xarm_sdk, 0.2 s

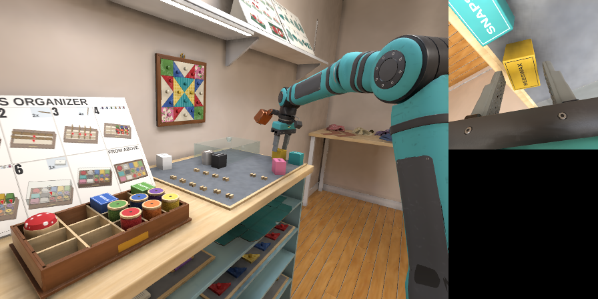R 411 -710 914, 11 -9 -99, 62 79 0, 52. Camera 365 355 1136, 27 -94 -22, -96 -28 4
arm.set_servo_cartesian([411.3, -710.1, 913.9, -179.7, 8.2, 141.8])
arm.set_gripper_position(401)

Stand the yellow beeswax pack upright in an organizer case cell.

arm.set_servo_cartesian([410.5, -709.9, 913.3, -179.8, 8.2, 141.8])
arm.set_gripper_position(254)
